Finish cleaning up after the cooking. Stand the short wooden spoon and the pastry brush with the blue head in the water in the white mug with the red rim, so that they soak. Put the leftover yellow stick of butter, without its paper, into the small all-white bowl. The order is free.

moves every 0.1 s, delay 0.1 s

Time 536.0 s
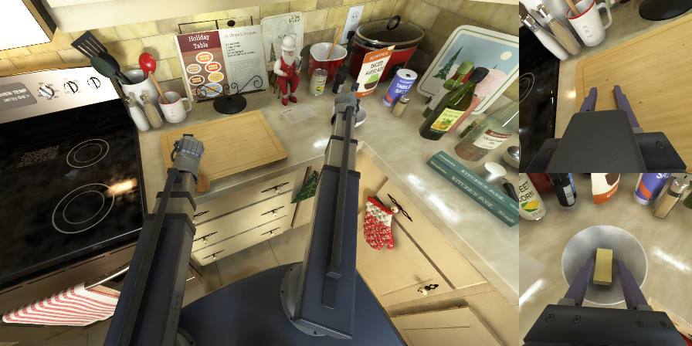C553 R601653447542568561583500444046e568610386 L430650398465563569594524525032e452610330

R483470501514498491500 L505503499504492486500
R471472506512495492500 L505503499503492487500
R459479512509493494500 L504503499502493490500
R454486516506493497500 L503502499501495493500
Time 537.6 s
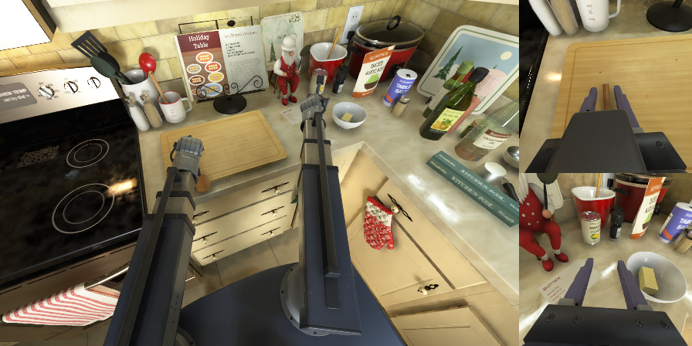C553 R568638456537544582591500459046e543610380 L434655397472571565592500540032e452610331

L503514491491500496500
L503510493493500497500
R500499500 L502505496496500498500
hold
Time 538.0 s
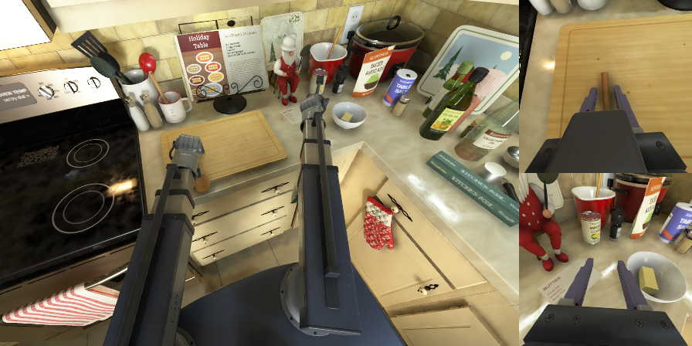C553 R568638456537544582591500459046e543610380 L435660394476579556592500540032e451610333

hold
L499499499500500500468
hold
hold
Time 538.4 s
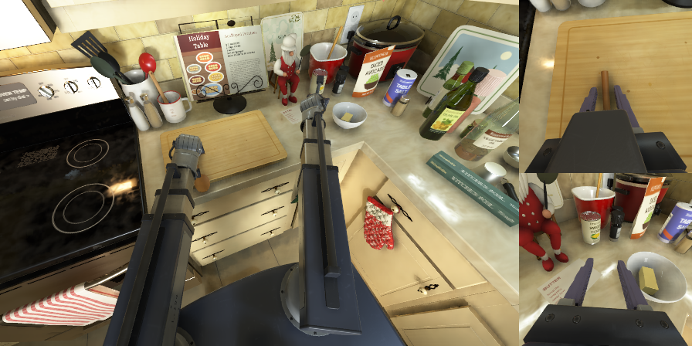C553 R568638456537544582591500459046e543610380 L435660394476580556592500540032e451610334

hold
hold
hold
hold
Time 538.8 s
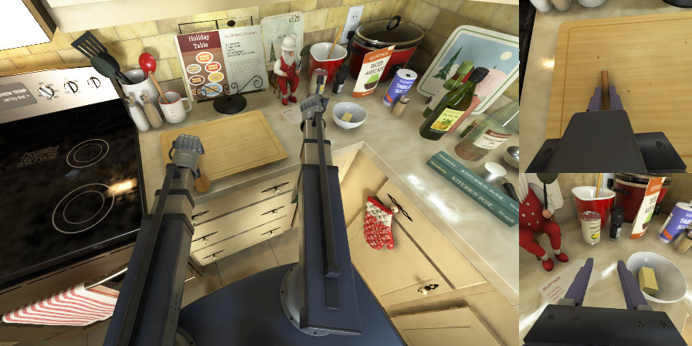C553 R568638456537544582591500459046e543610380 L435660393476580556592500540013e451610334

hold
hold
hold
R499496499 L500497500
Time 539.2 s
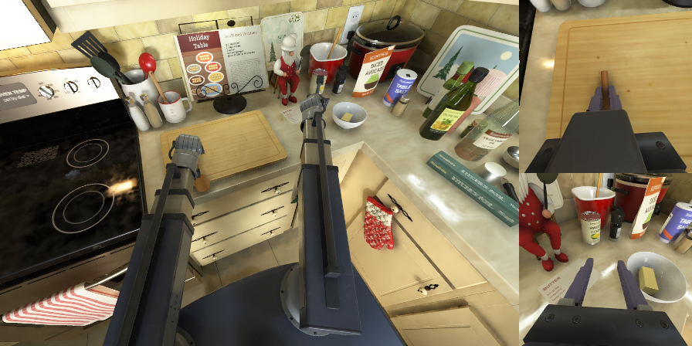C553 R568638456537544582591500459046e543610380 L435660393476580555592500540012e451610334

R499490499e500491500 L500490500e500491500
R499483500e500484500 L500483500e500484500
R500480500e500481501 L500480499e500481500
R500483500e500484500 L500484499e499484500
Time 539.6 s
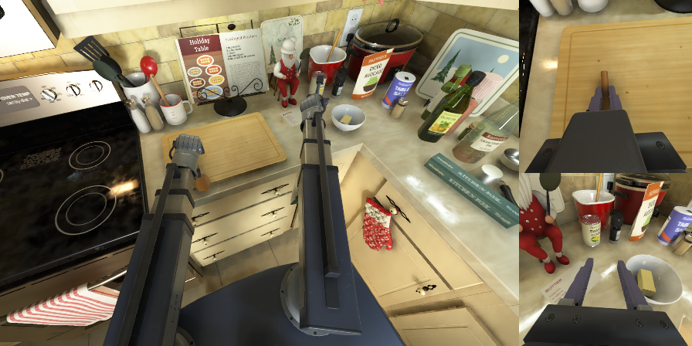C553 R568638456537544582591500459046e543611380 L435660394476580556592500540012e451611334

R500491499
L499498500
hold
hold
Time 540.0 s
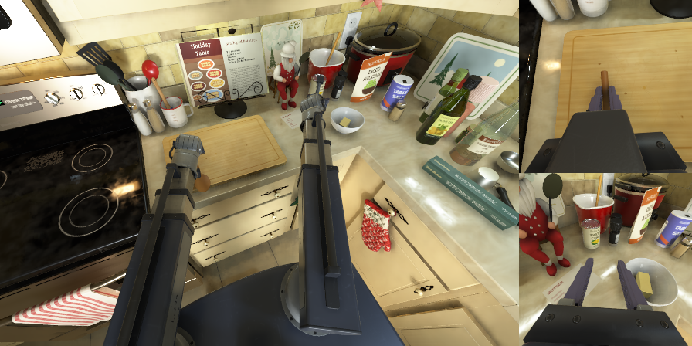C553 R568638456537544582591500459046e543610380 L435660394476580556592500540012e451610334

L499498501500501500500
L497494510503502501500
L494489523506504503500
L490482538510506505500
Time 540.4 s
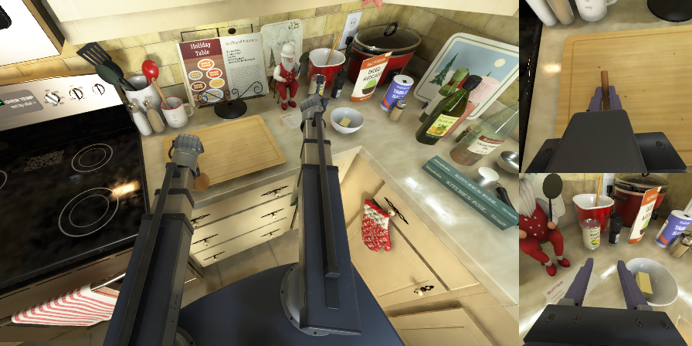C553 R568638456537543582591500459046e543610380 L435659395476578557592500539012e450610334

L488476548514508506500
L488471553516509506500
L489468553517509507500
L491465551518509507500
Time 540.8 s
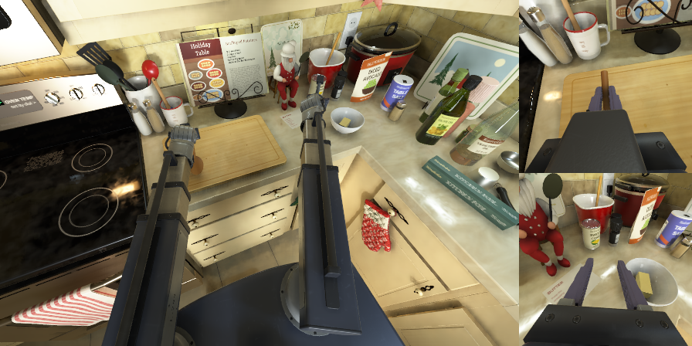C553 R568638456537543582591500459046e543610380 L430650416478563575596501527012e446610343

L492464549518509506500
L492462546518509505500
L490460545519508505500
L485458542520505505500
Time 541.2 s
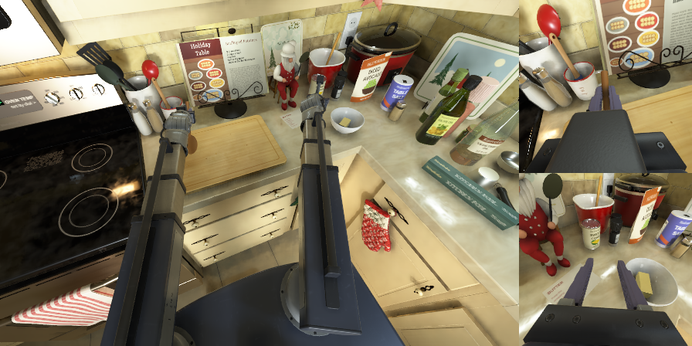C553 R568638456537544582591500459046e543610380 L427636437484540590599504516012e441610354

L480457539520502505500
L475455535520500505500
L470455532520498505500
L469458532518497504500
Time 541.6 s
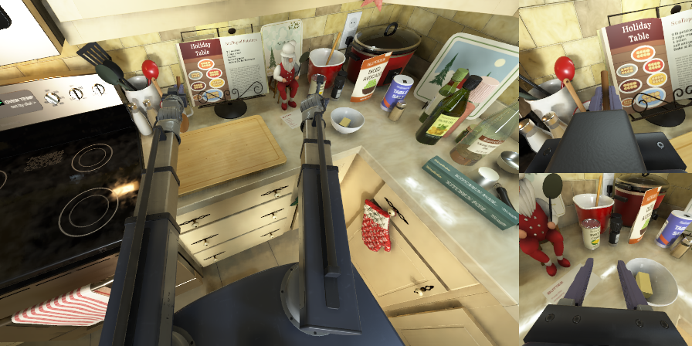C553 R568638456537544582591500459046e543610380 L418619453484513598599508515012e433610365

L469462534516497504500
L471471539512497503500
L474480541508498502500
L479488535505499501500
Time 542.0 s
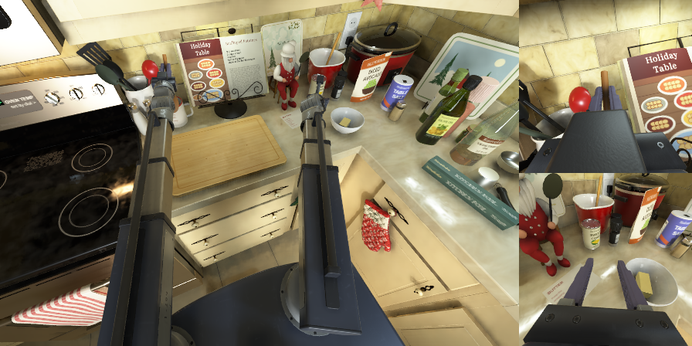C553 R569638456537543582591500459046e543610380 L406606468480492598597509521012e424610380

L486493525
L493496513501499500500
hold
hold
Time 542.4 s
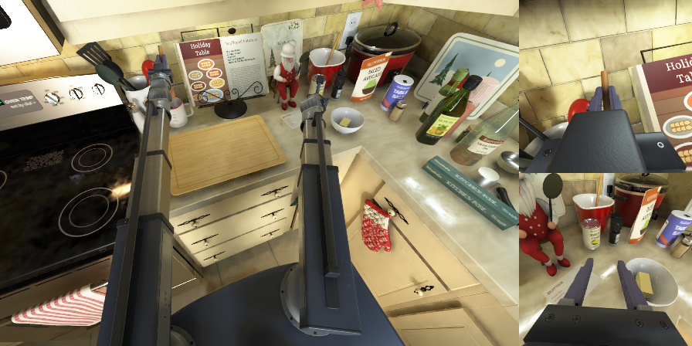C553 R569638456537544582591500459046e543610380 L401603478479488597597509522012e419610392

hold
L499499499
R500503499e500504500 L499503499e499504500
R500510499e500511500 L500510499e499511500
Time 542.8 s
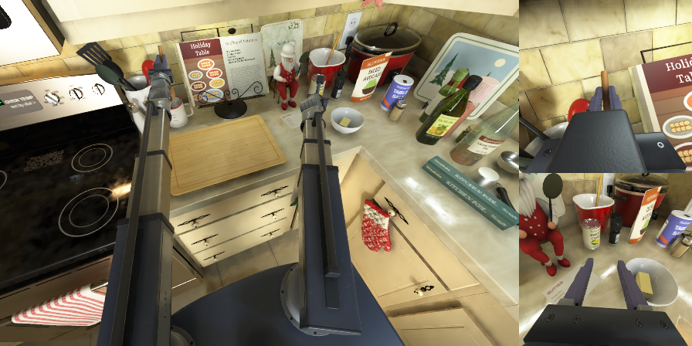C553 R569638456537544582591500459046e543610380 L401603478479489597597509522012e419610392

R500518499e500519500 L500518499e500519500
R499524500e500523501 L500524499e500523500
R499529500e501524502 L500529499e499524499
R500528499e501523502 L500528499e499523500
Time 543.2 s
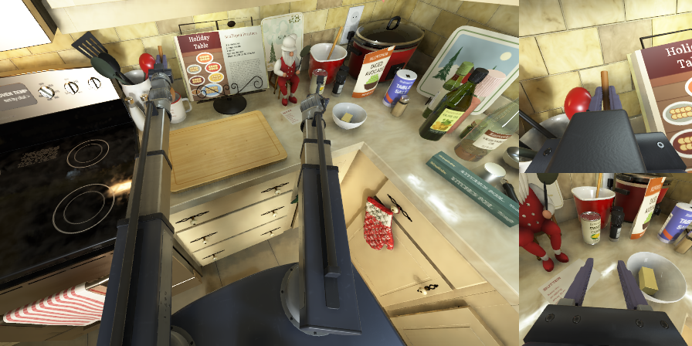C553 R568638456537544582591500459046e543609380 L401604478479489597597509522012e419609392

R500525499e501523500 L500526499e499523500
R500524499e500523500 L499524499e499523500
R499524499e500523500 L499524499e499523500
R500525499e500523500 L500524499e499523500
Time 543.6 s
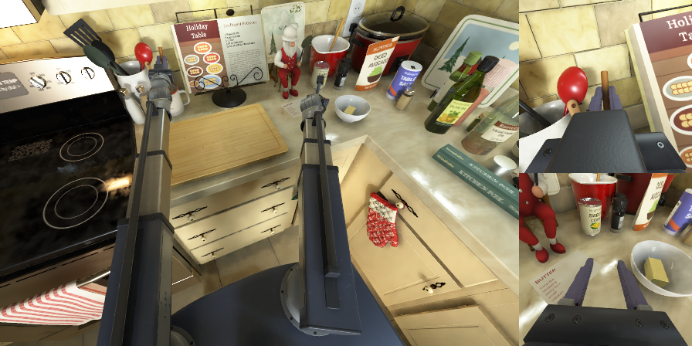C553 R569639456537545581591500459046e543609380 L401604478479490597597509522012e420609392

R500523499e500523500 L500523499e500523500
R500519499e500523499 L500519499e500523501
R499512499e499516498 L500512500e499516501
hold
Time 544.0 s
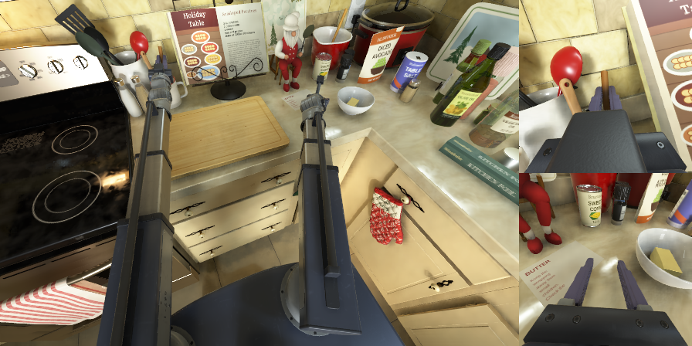C553 R569638456537544582591500459046e543609380 L401604478479489597597509522012e419609392

L500498499
hold
hold
hold
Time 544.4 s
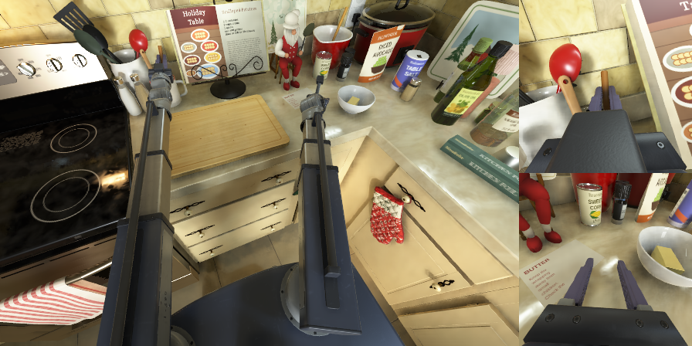C553 R568638456537544582591500459046e543610380 L401603478479489597597509522012e420610392

L499499499500500500518
hold
hold
hold
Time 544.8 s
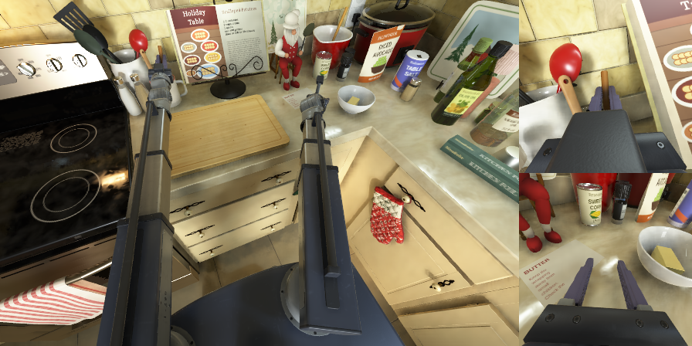C553 R568638456537544582591500459046e543610380 L401604478479489597597509522012e419610392

L500498499
hold
L501498495
L503499486
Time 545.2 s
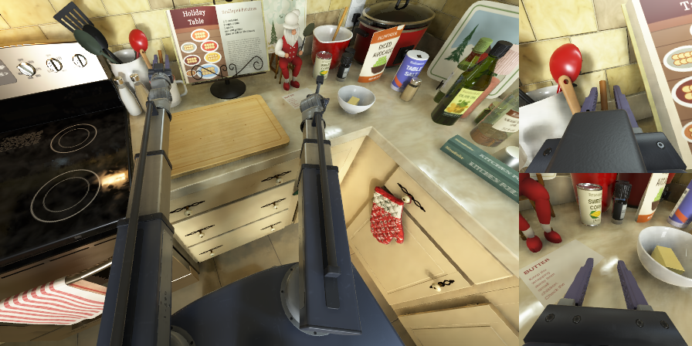C553 R568638456537544582591500459046e543610380 L401603478479489597597509522030e419610392

L505499473
L508498460
L510498452
L511499448
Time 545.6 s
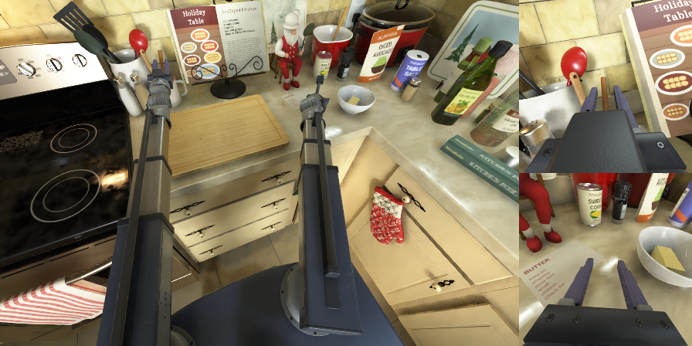C553 R568638456537544582591500459046e543610380 L404603465479488597597509522030e422610382

L511499448500500500530
L511499448
L510498448
L510499450
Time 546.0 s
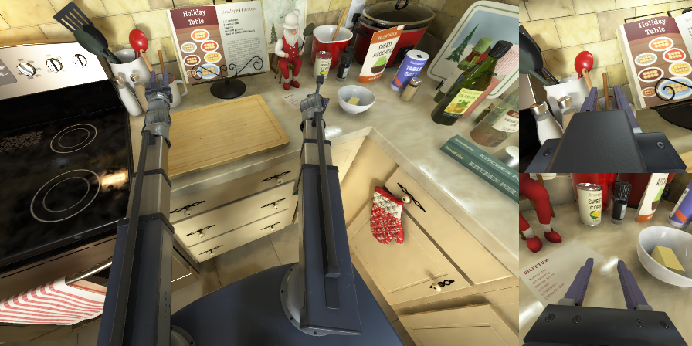C553 R568638456537544582591500459046e543610380 L408603444479489597597509522035e426610361

L509499456
L507499466
L504499479
R500499500 L501499491
